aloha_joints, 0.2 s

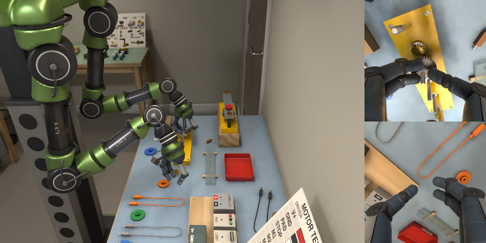R joints -24 -15 134 -36 -97 -128, 373 -163 116, 0 -1 -100, -77 64 -1, 24, tips 0 -21 146, 12 20 146, -12 20 146. L joints 9 -22 128 23 -72 149, 376 219 52, -1 -5 -100, 92 -39 1, 6, tips 0 12 129, 12 -10 130, -12 -13 131. Torso joints 596. Base. Camera 499 -1005 851, -9 85 -51, 100 7 -5
[0.156, -0.380, 2.232, 0.403, -1.263, 2.598, 0.05, 0.000, 0.012, 0.129, 0.012, -0.010, 0.130, -0.012, -0.013, 0.131, -0.416, -0.255, 2.334, -0.627, -1.692, -2.234, 0.19, 0.000, -0.021, 0.146, 0.012, 0.020, 0.146, -0.012, 0.020, 0.146, 0.596, 0.000, 0.000, 0.000]

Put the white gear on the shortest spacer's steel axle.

[0.156, -0.380, 2.222, 0.404, -1.255, 2.595, 0.00, 0.000, 0.009, 0.127, 0.012, -0.009, 0.129, -0.012, -0.008, 0.128, -0.416, -0.255, 2.334, -0.627, -1.692, -2.234, 0.19, 0.000, -0.021, 0.145, 0.012, 0.021, 0.146, -0.012, 0.020, 0.146, 0.596, 0.000, 0.000, 0.000]
